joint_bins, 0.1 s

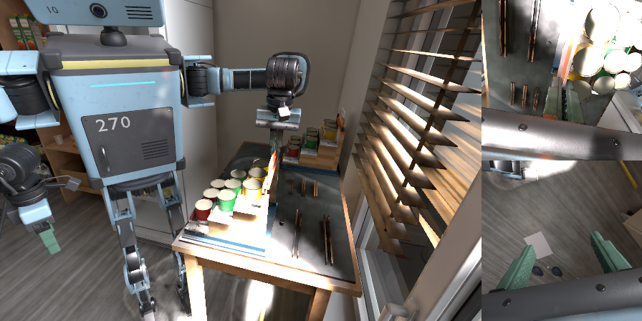R joints 83 63 -89 136 73 -85 -30, 298 -247 108, 0 1 -100, 97 25 0, 77. L joints 105 63 -81 110 96 -101 4, 416 330 271, -1 1 -100, -70 -72 0, 3. Torso joints 503. Base. Camera 891 -49 551, -77 44 -46, 48 87 2

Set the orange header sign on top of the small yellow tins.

128 128 128 128 128 128 128 178 127 128 128 128 127 129 128 1 128 128 128 128
